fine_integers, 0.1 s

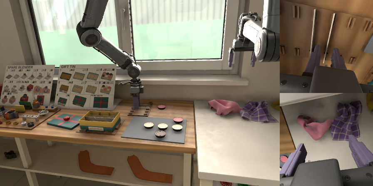R 361 -262 274, 17 0 -98, 0 -100 0, 94. L 343 295 37, 0 0 -100, -100 -1 0, 26. Base. Camera -700 4 488, 91 24 -33, 23 -97 -6
36136,-26209,27397,31265,55,2750,9400,34284,29512,3653,22366,-22058,7,2610,0,0,0

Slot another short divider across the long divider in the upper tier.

36133,-26229,27403,31266,56,2749,9400,34199,29455,2653,22376,-22066,13,2610,-7,4,0
